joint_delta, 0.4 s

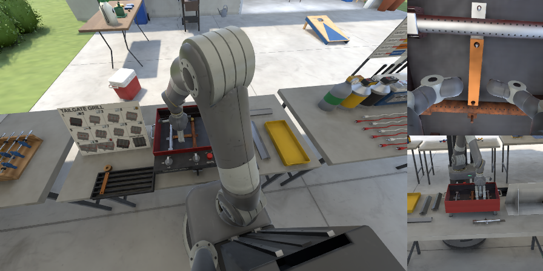R joints -22 20 -5 118 -10 49 10, 500 140 109, 0 0 -100, 99 -13 0, 30, tips 0 -28 158, 30 124 157, 0 26 160, -30 125 157. Torso joints 656. Base. Head -15 55. Camera 9 138 774, 55 -15 -82, -26 -97 0

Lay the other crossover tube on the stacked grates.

R501507501502504489502500t500500500i500500500m500500500r500500500 B500500500 E499500
